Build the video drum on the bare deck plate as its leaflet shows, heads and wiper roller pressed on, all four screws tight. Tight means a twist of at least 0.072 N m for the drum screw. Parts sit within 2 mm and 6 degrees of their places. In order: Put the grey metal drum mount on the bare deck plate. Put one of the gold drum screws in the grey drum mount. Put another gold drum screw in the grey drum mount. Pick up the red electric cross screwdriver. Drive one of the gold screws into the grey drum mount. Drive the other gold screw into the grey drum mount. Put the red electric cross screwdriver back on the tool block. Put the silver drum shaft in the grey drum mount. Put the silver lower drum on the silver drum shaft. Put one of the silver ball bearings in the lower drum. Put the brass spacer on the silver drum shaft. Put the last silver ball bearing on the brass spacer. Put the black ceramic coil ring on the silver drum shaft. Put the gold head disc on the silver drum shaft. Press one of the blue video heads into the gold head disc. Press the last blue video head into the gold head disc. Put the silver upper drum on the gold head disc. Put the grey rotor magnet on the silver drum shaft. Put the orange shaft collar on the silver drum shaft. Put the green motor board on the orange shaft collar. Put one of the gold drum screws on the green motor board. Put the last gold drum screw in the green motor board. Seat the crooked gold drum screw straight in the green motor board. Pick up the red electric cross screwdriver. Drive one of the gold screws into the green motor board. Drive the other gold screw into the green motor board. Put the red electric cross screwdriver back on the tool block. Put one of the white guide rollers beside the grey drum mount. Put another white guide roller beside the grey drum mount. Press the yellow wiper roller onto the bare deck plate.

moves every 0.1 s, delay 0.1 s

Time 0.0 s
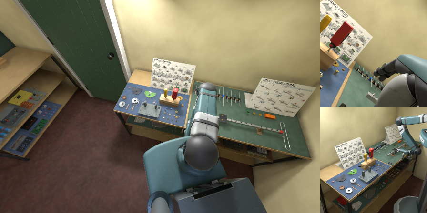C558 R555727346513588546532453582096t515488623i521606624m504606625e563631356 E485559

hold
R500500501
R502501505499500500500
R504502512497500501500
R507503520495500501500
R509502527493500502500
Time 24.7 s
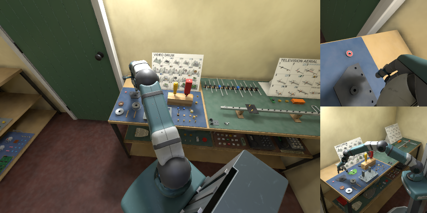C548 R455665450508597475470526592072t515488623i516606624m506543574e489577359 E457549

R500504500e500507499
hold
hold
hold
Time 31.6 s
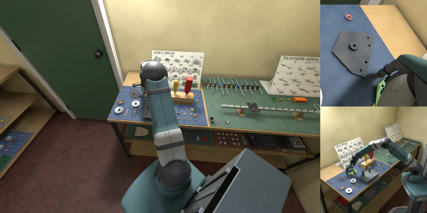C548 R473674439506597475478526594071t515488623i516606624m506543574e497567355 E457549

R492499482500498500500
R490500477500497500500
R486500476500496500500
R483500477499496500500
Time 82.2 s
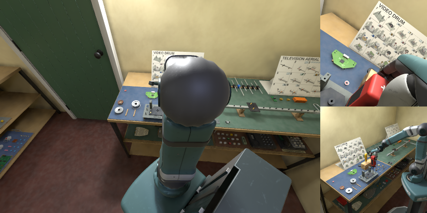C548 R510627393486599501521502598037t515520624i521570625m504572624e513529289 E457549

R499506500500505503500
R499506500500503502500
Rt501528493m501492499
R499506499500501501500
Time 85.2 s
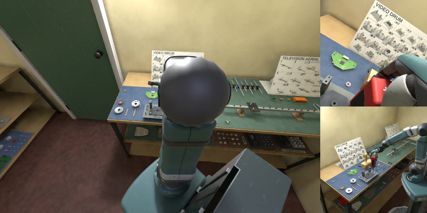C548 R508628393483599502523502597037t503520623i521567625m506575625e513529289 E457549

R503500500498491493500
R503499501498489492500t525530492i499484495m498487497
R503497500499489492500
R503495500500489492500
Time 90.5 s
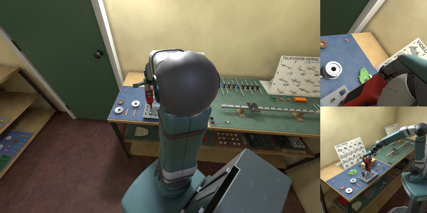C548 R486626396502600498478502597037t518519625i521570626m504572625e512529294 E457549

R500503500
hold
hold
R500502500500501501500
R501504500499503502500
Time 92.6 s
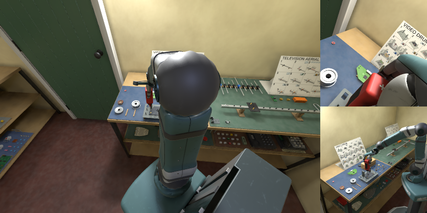C548 R487627396484599499503501600037t518520624i521570626m503572625e512529294 E457549

hold
R500507499499500500500
hold
R499507499
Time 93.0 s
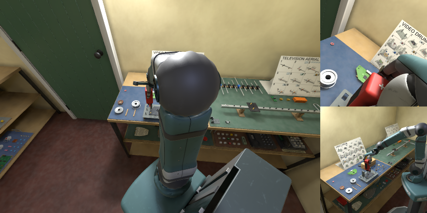C548 R487627396483599499504501600037t518520624i521570626m503572625e512529294 E457549

hold
R499508499
hold
hold
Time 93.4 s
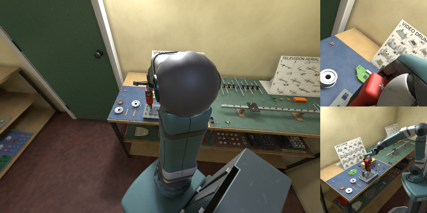C548 R487628396483599500504501600037t518520624i521570626m503572625e512529294 E457549

hold
hold
R499508499
hold
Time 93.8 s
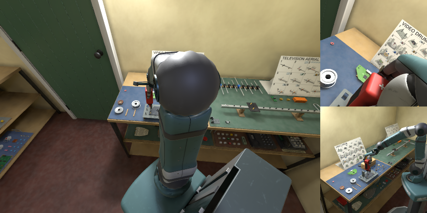C548 R487628396483599499504501600037t517519624i521570626m503573625e512529294 E457549

hold
R500508500t509529492m500490498
Rt515529493i499484495
Rt521530493i499486495m499488497
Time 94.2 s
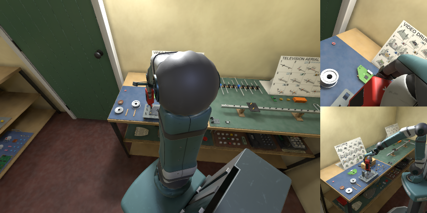C548 R486628396483599499503501600037t503519623i522566625m505575626e512529295 E457549

Rt523530492
Rt524531492m498488497
hold
hold
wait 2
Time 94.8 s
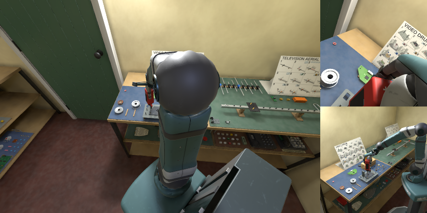C548 R485628396484599499502501600037t504519623i522567625m505576625e511529294 E457549

R504508501499503501500
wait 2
R504505501499497497500
R503502501500492493500
R503500501500489492500t523530492i498484495
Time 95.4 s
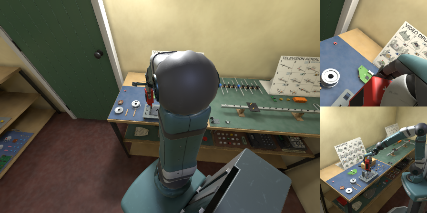C548 R485628396487599498497502600038t507519623i522567625m504575625e511529295 E457549

R502498501501489492500
R502497501501489492500
R503495501502490493500
R504494501502491493500m499491497
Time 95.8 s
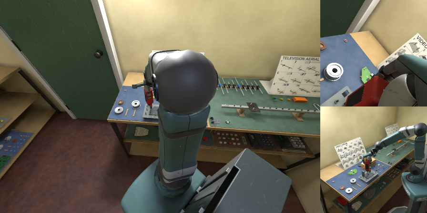C548 R485628395500600498478502598038t514518624i521569625m503574626e511529295 E457549

R504493501502492494500
R503493501502493495500
R503492501502493495500
hold
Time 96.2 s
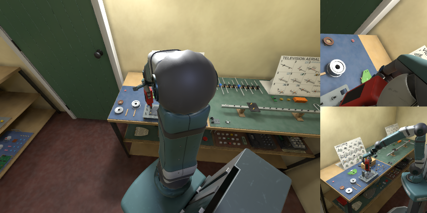C548 R485627395509600501465503594037t520519624i522570626m502573625e511529294 E457549

Rt497529492m502491497
hold
hold
R503499498
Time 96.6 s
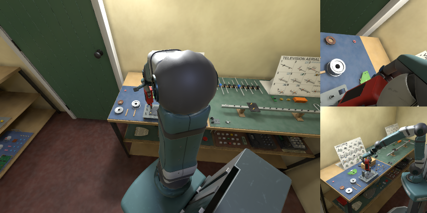C548 R486625396511599502463502593037t519519624i521570626m503572625e511529294 E457549

hold
R502502499
R502502499
hold
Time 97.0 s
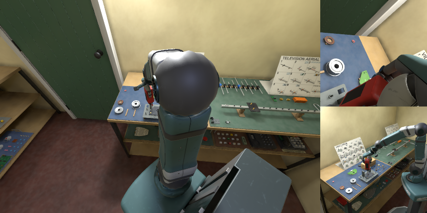C548 R486626396511599502464502593037t518519624i521570626m503572625e511529294 E457549

hold
R501500499
hold
R500499500t501528492
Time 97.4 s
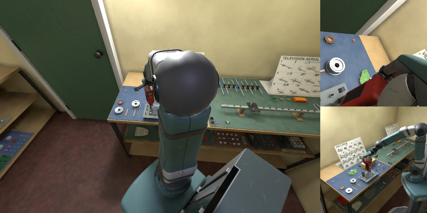C548 R487626395511599502464502593037t518519624i521570626m503572625e511529294 E457549

R500496500
R500493500
R500489500
R501484500
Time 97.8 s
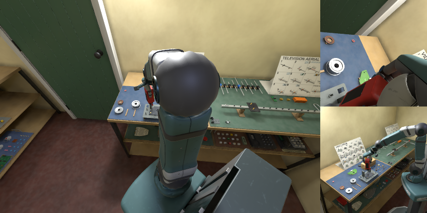C548 R487624395511599502464502593037t519519624i521570626m503572625e512529293 E457549

R505479502500501500500
R511476506500503500500
R523477512500507501500
R534478518500510501500
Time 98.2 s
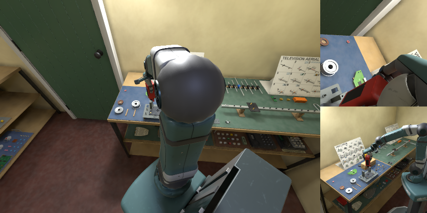C548 R492615398511599501469502595037t519519624i521570626m503572625e513529290 E457549

R541482522500512501500t502528492m501492498
R545486523500513501500
R546490523500513501500
R547492524501512501500
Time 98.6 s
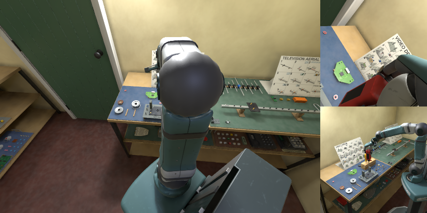C548 R509609407509600499487502599037t520519624i521570626m503572625e513529295 E457549

R548495524501512500500
R549497524500511500500
R548498523500511501500
R548500523501511501500
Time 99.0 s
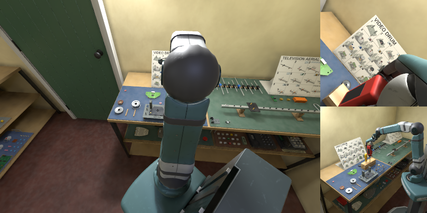C548 R528607417507600497504502600037t520519624i521570626m503572625e516531305 E457549

R548502523501510500500
R547504523501509500500
R542507520501508501500
R535509516501507501500
